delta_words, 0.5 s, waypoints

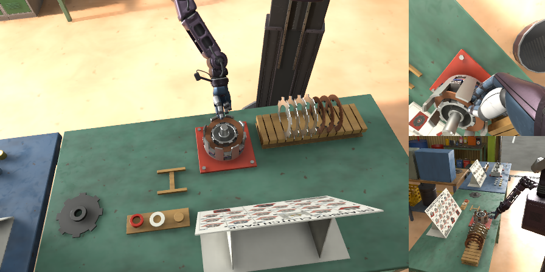R 10 824 661, 12 21 -97, 0 98 21, 3, tips 12 29 105, 19 46 105, 5 43 104, -9 36 47, -18 35 43. Base. Camera 912, -5 81 58, 100 6 0

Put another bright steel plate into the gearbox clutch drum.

R left 4 up 21 away 30 tipaway 6 tipleft 1 open 1t500502499i501501500m500505501r500498503l500499503 B500500500
